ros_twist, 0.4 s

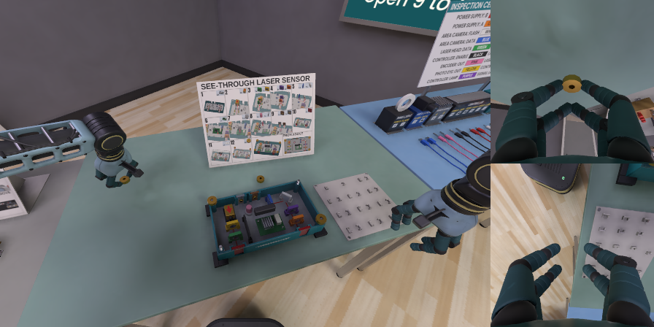R 319 -383 116, 0 0 -100, 92 38 0, 33, tips 19 -24 131, 19 25 131, -19 24 131, -19 -25 131. L 516 396 80, 18 36 -91, -91 42 -1, 21, tips 19 18 130, 19 -19 131, -19 -6 126, -19 5 126. Base. Head 0 47. Camera 132 0 550, 68 0 -73, 0 -100 0

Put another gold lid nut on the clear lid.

right_twist: {linear: {x: 0.000, y: -0.001, z: 0.000}, angular: {x: 0.00, y: 0.00, z: 0.00}}
right_gripper: {position: 0.033}
right_thumb: {thumb_x: 0.000, thumb_y: 0.000, thumb_z: 0.000}
right_index: {index_x: 0.000, index_y: 0.000, index_z: 0.000}
right_middle: {middle_x: 0.000, middle_y: 0.000, middle_z: 0.000}
right_ring: {ring_x: 0.000, ring_y: 0.000, ring_z: 0.000}
left_twist: {linear: {x: -0.127, y: -0.189, z: 0.029}, angular: {x: -0.02, y: 0.01, z: 0.50}}
left_gripper: {position: 0.006}
left_thumb: {thumb_x: 0.000, thumb_y: 0.000, thumb_z: 0.000}
left_index: {index_x: 0.000, index_y: 0.000, index_z: 0.000}
left_middle: {middle_x: 0.000, middle_y: 0.000, middle_z: 0.000}
left_ring: {ring_x: 0.000, ring_y: 0.000, ring_z: 0.000}
cmd_vel: {linear: {x: 0.000, y: 0.000}, angular: {z: 0.000}}
head: {pan: 0.00, tilt: 0.00}
